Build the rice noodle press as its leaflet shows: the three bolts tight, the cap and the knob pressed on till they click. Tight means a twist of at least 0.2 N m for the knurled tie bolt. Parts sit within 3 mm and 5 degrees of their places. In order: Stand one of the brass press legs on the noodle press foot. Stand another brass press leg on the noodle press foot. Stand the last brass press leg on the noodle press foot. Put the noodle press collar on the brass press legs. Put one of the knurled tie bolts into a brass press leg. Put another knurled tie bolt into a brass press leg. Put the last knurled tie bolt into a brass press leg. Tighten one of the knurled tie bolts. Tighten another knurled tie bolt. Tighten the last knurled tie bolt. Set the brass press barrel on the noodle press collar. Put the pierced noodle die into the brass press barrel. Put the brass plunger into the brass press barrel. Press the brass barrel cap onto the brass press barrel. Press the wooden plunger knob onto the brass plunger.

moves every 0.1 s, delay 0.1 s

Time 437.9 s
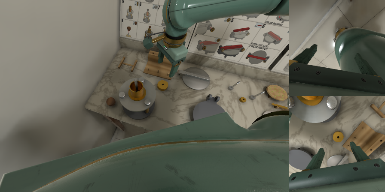C563 R523595328501600499448502586075e594526319 L441726229500600501597500526110e433607193 E485564

R503540502501488500500
R500541500501493500500
R498542500
R499542500
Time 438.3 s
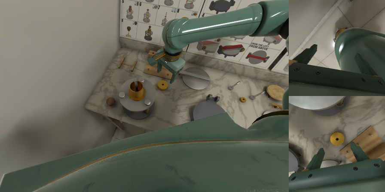C563 R525612329502600499433502574075e594537319 L441726229500600501597500526110e433607193 E485564

R499536500
R499529500
R499521500
R499514500
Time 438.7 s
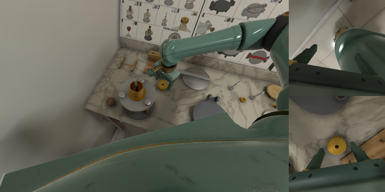C563 R524629329502600499433502574075e591548319 L441726229500600501597500526110e433607193 E485564

R500507500
hold
hold
hold
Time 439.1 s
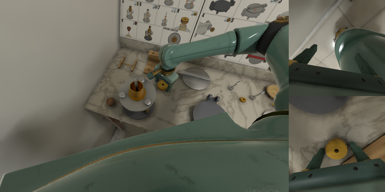C563 R524631330502600499433502574075e591549319 L441726229500600501597500526110e433607193 E485564

R501500499500499500491
hold
R501500499500500500500
hold
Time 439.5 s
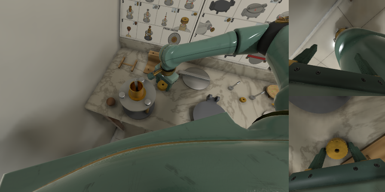C563 R525632329502600499432502574066e591549318 L441726229500600501597500526110e433607193 E485564

R500500500500500500460
R500500500500500500460
R500500500500500500490
R500500500500500500490
R500500500500500500490
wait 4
R500495500
R500489500
